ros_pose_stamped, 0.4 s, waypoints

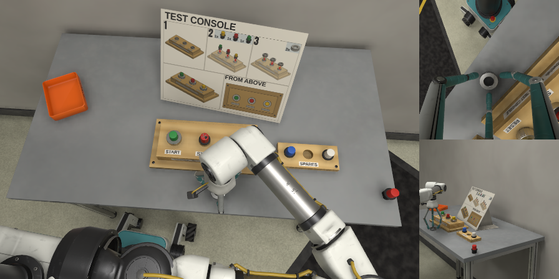R 295 -304 23, 0 0 -100, 97 24 0, 58, tips 0 -35 199, 31 18 199, -31 18 199. Base. Camera 116 -313 871, 37 7 -93, 17 -98 0
pose: {position: {x: 0.2947, y: -0.3042, z: 0.0233}, orientation: {x: -0.615, y: -0.788, z: -0.001, w: 0.000}}
gripper: {position: 0.0583}
thumb: {thumb_x: 0.0000, thumb_y: -0.0355, thumb_z: 0.1991}
index: {index_x: 0.0309, index_y: 0.0177, index_z: 0.1990}
middle: {middle_x: -0.0308, middle_y: 0.0177, middle_z: 0.1990}
base: {forward: 0.0000, left: 0.0000, turn_left: 0.000}

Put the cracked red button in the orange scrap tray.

pose: {position: {x: 0.3061, y: -0.2995, z: 0.1019}, orientation: {x: -0.615, y: -0.788, z: -0.001, w: 0.001}}
gripper: {position: 0.0589}
thumb: {thumb_x: 0.0000, thumb_y: -0.0359, thumb_z: 0.1987}
index: {index_x: 0.0309, index_y: 0.0184, index_z: 0.1990}
middle: {middle_x: -0.0310, middle_y: 0.0177, middle_z: 0.1990}
base: {forward: 0.0000, left: 0.0001, turn_left: 0.000}
